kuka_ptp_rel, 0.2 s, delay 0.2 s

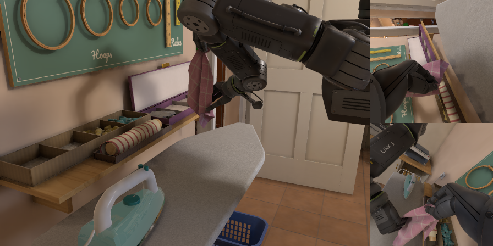R joints 106 34 -83 96 113 -62 -4, 490 -4 1285, -5 12 -99, 35 93 9, 0, tips 13 37 103, 18 46 105, 3 41 105, -11 38 102, -23 41 91. L joints 113 18 -127 131 23 -70 58, 468 13 1100, 69 32 -65, -42 91 0, 0, tips 13 -36 105, 18 -43 106, 3 -41 106, -11 -38 103, -24 -40 92. Torso joints 834. Base. Camera 37 911 1366, 48 -82 -30, -87 -50 0

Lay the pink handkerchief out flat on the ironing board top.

R: PTP_REL {A1 -2.13, A2 -0.87, A3 -0.69, A4 -1.34, A5 -1.09, A6 2.33, A7 -0.78}
L: PTP_REL {A1 0.62, A2 3.29, A3 0.83, A4 2.14, A5 1.43, A6 3.36, A7 1.51}
